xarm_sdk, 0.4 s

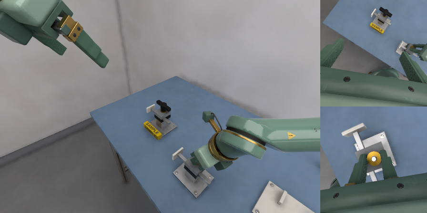R 423 -77 961, 31 25 -92, 62 -79 -1, 27. L 418 206 1280, 55 -18 -82, -35 -94 -3, 110. Base. Camera 155 11 1376, 77 10 -63, 13 -99 0
right.set_servo_cartesian([422.9, -77.2, 961.2, -179.6, -23.1, 37.8])
right.set_gripper_position(205)
left.set_servo_cartesian([417.6, 206.2, 1279.5, -177.6, -35.3, -21.9])
left.set_gripper_position(850)
base.move(0.0, 0.0, 0.0)

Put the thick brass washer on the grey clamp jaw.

right.set_servo_cartesian([423.2, -77.0, 958.7, -179.7, -23.2, 37.9])
right.set_gripper_position(3)
